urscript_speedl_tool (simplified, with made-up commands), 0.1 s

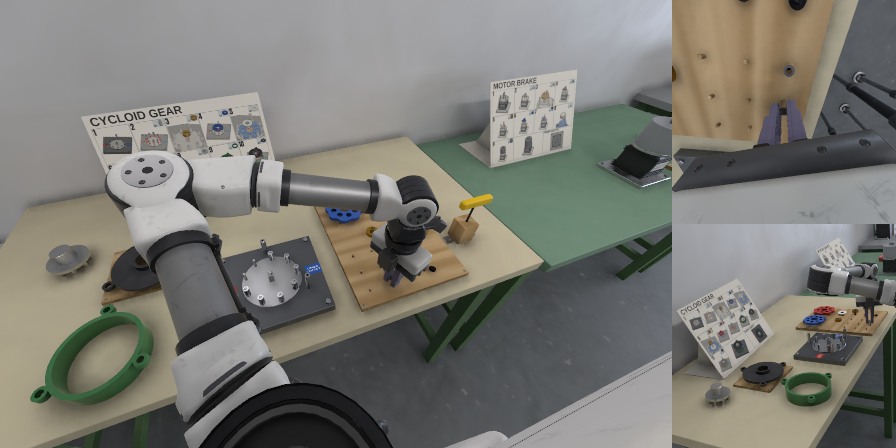R 123 509 330, 0 100 0, 64 0 -77, 10. Base. Camera 534, 0 72 70, 100 0 0

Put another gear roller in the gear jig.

speedl(in_tool([0.001, 0.001, -0.048, 0.00, 0.00, 0.00]), a=5)
rq_move(255)
set_base([0.000, 0.000, 0.00])
